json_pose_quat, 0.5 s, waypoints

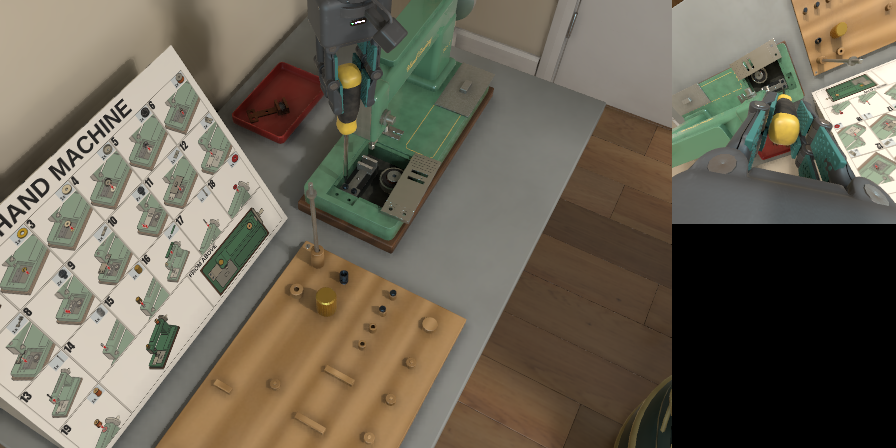R 902 7 237, 0 1 -100, 80 60 1, 27. Base. Camera 727 605 840, 17 -54 -82, -96 -29 -1
{"arm": {"position": [0.902, 0.007, 0.237], "rotation": [0.000, -0.446, -0.895, -0.005], "gripper": 0.027}, "base": [0.000, 0.000, 0.000]}

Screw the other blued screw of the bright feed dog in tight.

{"arm": {"position": [0.902, 0.006, 0.237], "rotation": [0.002, -0.357, -0.934, -0.005], "gripper": 0.000}, "base": [0.000, 0.000, -0.001]}
